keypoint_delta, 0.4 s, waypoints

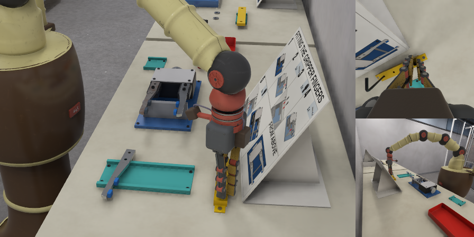R 93 655 821, 0 100 0, -52 0 -86, 9. Base. Camera 691, -1 50 86, 100 1 0

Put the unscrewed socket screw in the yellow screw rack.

R501502499496499498501499505 B500499500
